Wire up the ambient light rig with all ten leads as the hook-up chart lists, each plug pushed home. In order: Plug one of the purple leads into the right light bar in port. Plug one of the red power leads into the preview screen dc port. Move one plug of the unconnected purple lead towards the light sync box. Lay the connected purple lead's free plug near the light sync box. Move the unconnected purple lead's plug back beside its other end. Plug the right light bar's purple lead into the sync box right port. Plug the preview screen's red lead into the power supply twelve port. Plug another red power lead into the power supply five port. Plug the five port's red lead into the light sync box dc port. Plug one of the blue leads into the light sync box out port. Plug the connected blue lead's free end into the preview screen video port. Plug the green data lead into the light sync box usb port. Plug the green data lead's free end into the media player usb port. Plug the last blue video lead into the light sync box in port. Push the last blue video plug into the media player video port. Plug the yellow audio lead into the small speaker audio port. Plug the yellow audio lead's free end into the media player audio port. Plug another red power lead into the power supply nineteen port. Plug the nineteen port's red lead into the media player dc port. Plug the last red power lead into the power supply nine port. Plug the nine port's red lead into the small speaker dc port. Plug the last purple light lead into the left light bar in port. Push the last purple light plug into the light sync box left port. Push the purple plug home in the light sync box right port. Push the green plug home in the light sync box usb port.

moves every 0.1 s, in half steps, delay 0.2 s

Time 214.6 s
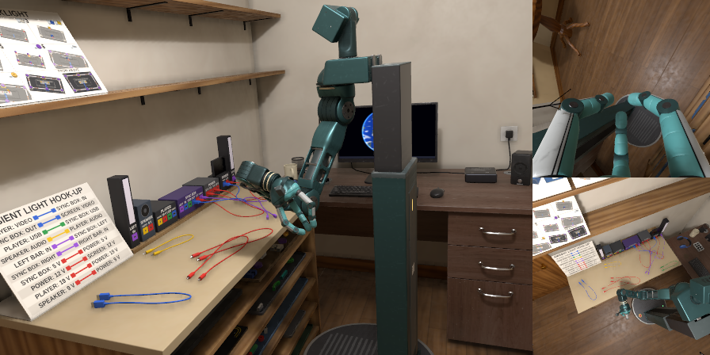C514 R522612555548581466430559541026t500479653i518510653m482511653e524612617

B500500497
B500500492
B500500485
B500500478
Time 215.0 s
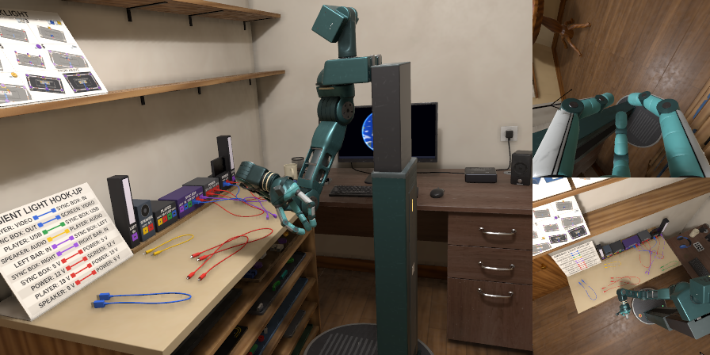C514 R521612555549580465431560541026t500479653i518510653m482511653e523612617

R499500501 B500500470
B500500464
B500500458
B500500452
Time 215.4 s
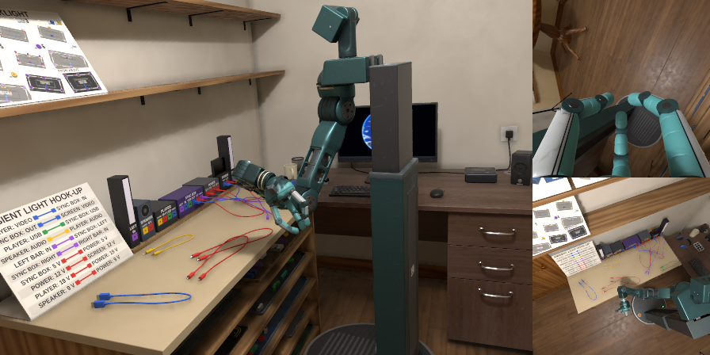C514 R516612559546580462434560545026t500479653i518510653m482511653e522612620

R499500501 B500500446
B500500440
B500500436
B500500432
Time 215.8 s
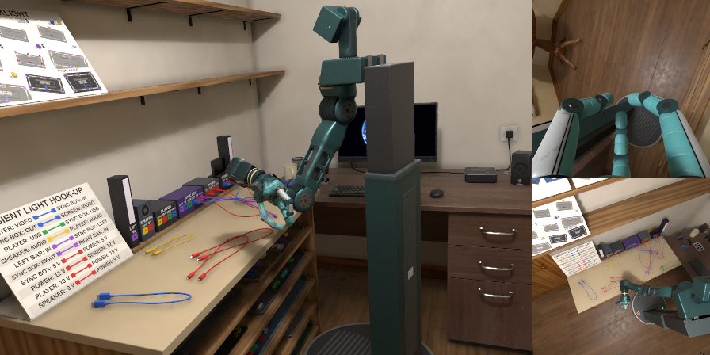C514 R505612568541580456441560554026t500479653i518510653m482511653e520612629

B500500427
B500500424
B500500421
B500500419
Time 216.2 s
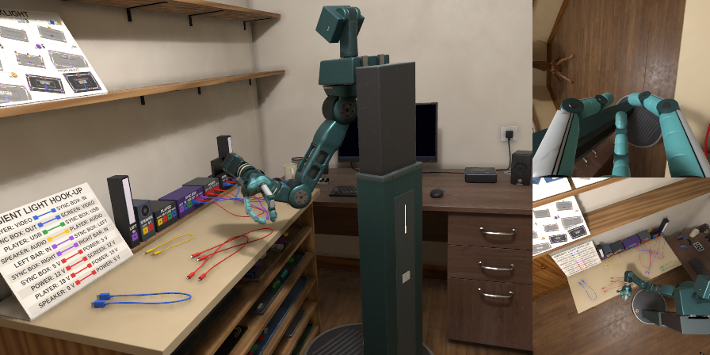C514 R492612585531580449453560565026t500479653i518510653m482511653e519612641

B500500417
B500500416
B500500414
B500500415
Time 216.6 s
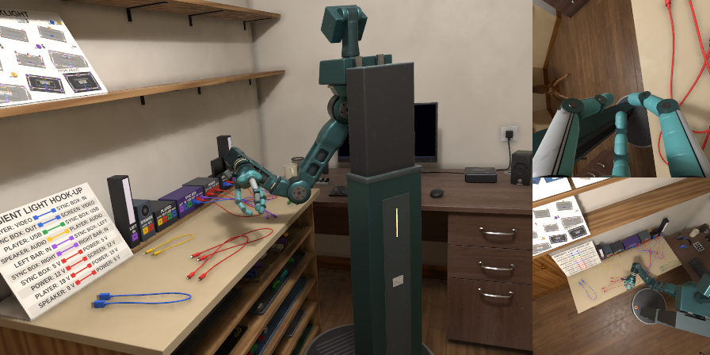C514 R482612607518580443470560574026t500479653i518510653m482511653e522612654

B500500416
B500500417
B500500419
B500500422
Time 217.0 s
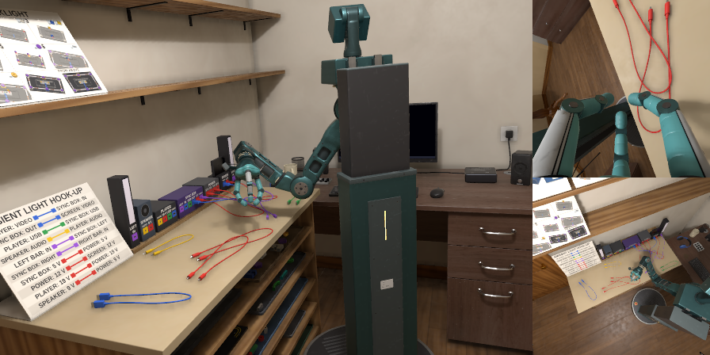C514 R477612632502580440490560580026t500479653i518510653m482511653e528612668

B500500425
B500500428
B500500432
B500500438
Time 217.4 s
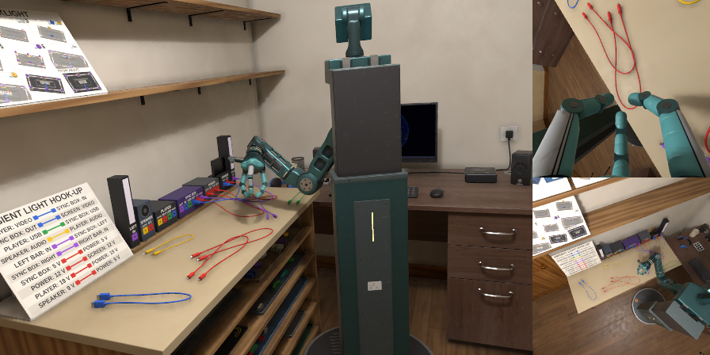C514 R479612656488580441509560580026t500479653i518510653m482511653e536612679

B500500443
B500500448
B500500453
B500500460
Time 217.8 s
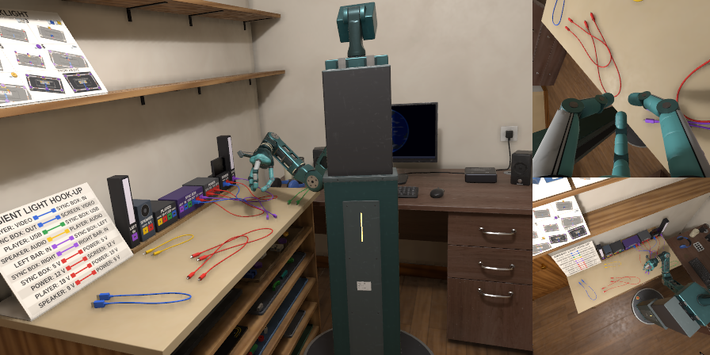C514 R484612675477580445524560577026t500479653i518510653m482511653e545612686

B500500467
B500500474
R499500499 B500500480
B500500487
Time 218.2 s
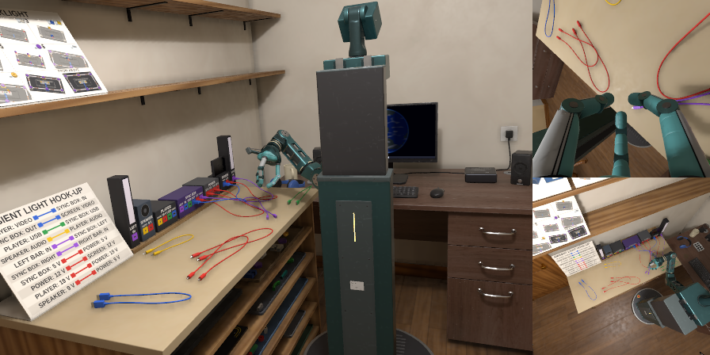C514 R489612686470580448533560573026t500479653i518510653m482511653e551612690

B500500494
B505500499
B517500500
R501500501 B530500500
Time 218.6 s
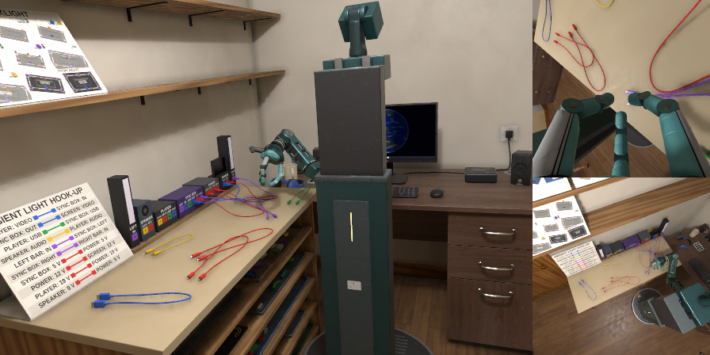C514 R491612690468580449537560571026t500479653i518510653m482511653e554612691

B542500499
B552500499
B559500499
B561500499
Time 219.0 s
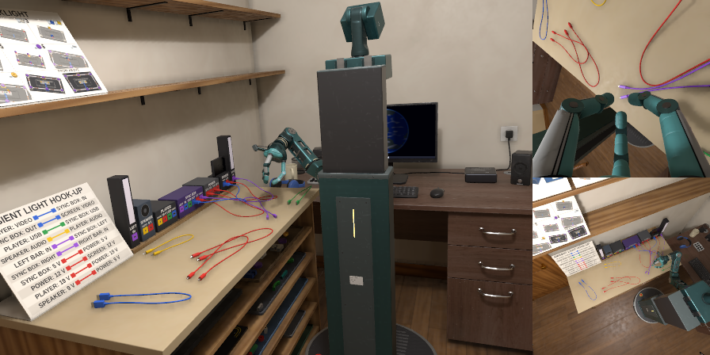C514 R496612700468580450537559572026t500479653i518510653m482511653e558612702

B560500498
B557500498
B551500499
B541500499
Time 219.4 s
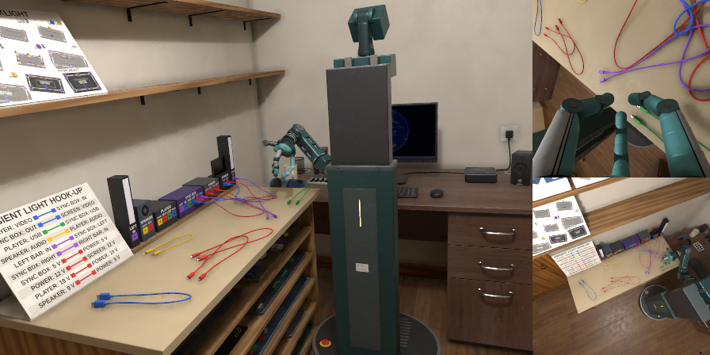C514 R506612725468580449537560571026t500479653i518510653m482511653e569612726

B528500499
B514500500
hold
hold
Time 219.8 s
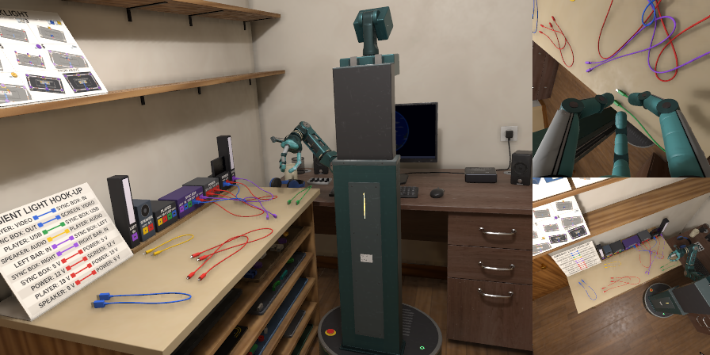C514 R514612742468580449537560571026t500479653i518510653m482511653e576612742

hold
hold
hold
hold
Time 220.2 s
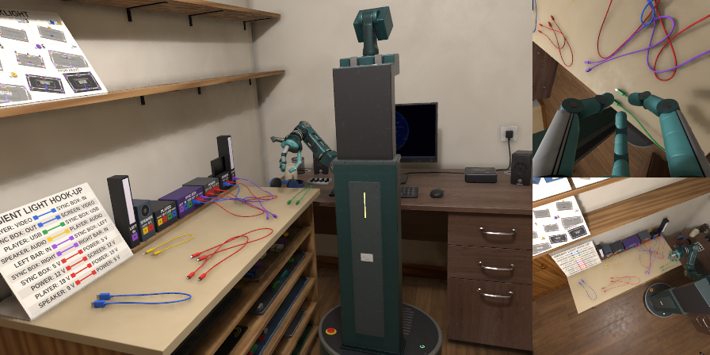C514 R514612742468580450537559571026t500479653i518510653m482511653e576612743

hold
hold
hold
hold
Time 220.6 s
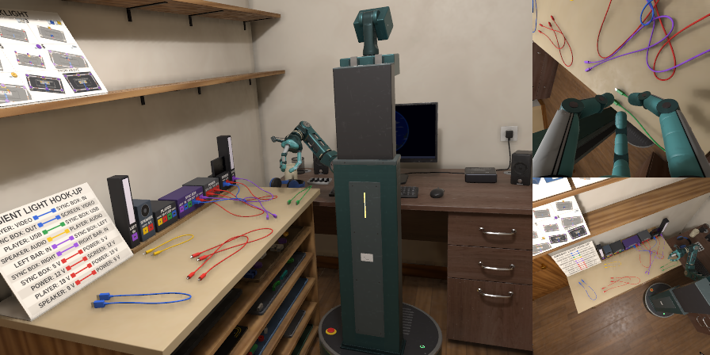C514 R514612742468580450537560571026t500479653i518510653m482511653e576612743

R500506500
R500520500e500518500
R500534500e500536500
R500540500e499544501
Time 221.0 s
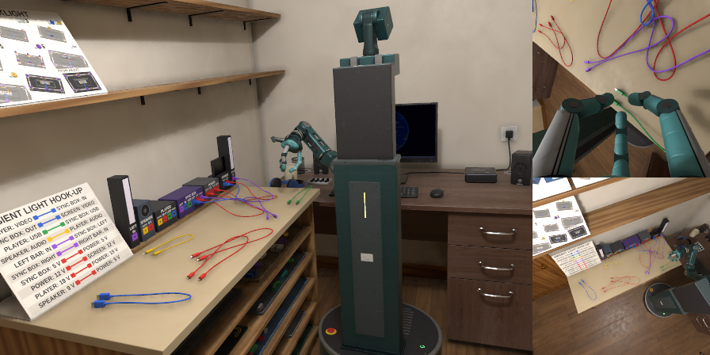C514 R514612742468580450537560571026t500479653i518510653m482511653e576613743

R500536500e499540501
R500524500e499526501
hold
hold
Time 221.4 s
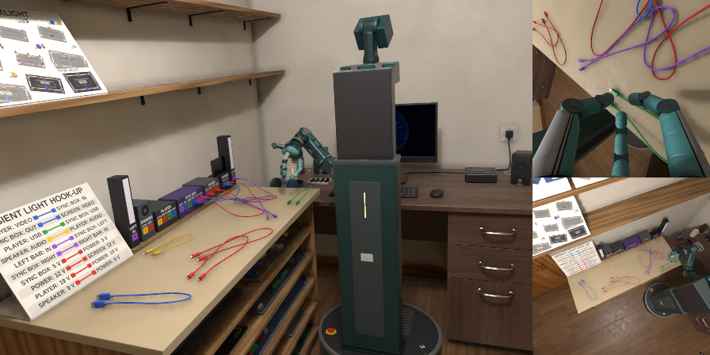C514 R514620742468580450537560571026t500479653i518510653m482511653e576621743

hold
hold
R540518474506506505500
R577536449509510508500
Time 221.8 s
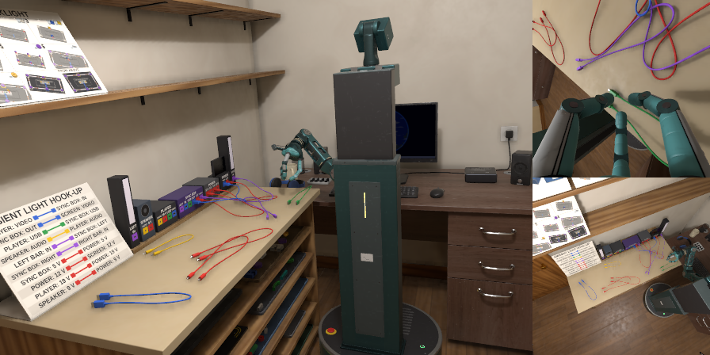C514 R514621742468580450537560571026t500479653i518510653m482511653e576622743

R575550442499508499500
R553556451487504488500
R526540472487500488500
R505516491
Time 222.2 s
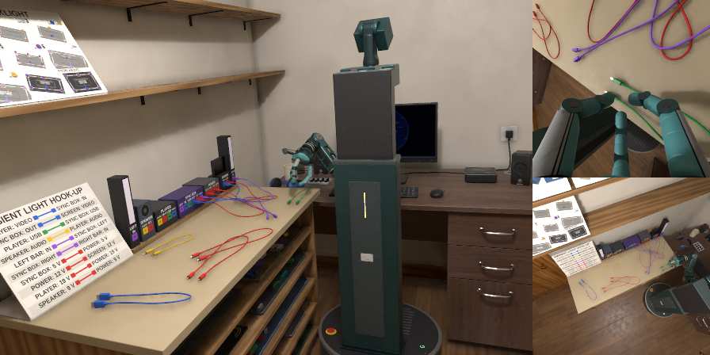C514 R526628734464581453539559571026t500479653i518510653m482511653e588630732

hold
hold
R489518479500502500500
R474536460501504501500
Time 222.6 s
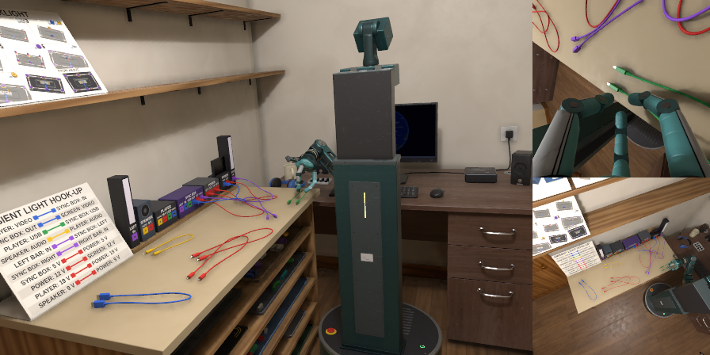C514 R529633730468580449543561567026t500479653i518510653m482511653e591632728

R476544461501504501500
R486540476500504500500
R494528489500502500500
R499514499
